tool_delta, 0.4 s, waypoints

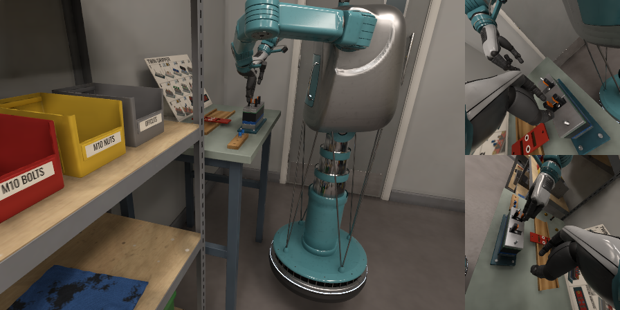R 114 190 1383, 0 100 -1, -75 0 -66, 15, tips 15 26 124, 15 68 125, 6 43 74. L 79 232 1214, 0 100 2, -28 2 -96, 15, tips 15 -26 125, 15 -68 126, 6 -45 68. Base. Camera 1210, 1 37 93, 100 -3 0

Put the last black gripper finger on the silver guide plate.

R500500500500500500501t500501500i500500500m500500500 L500500496500500500501t500501500i500499500m500501505
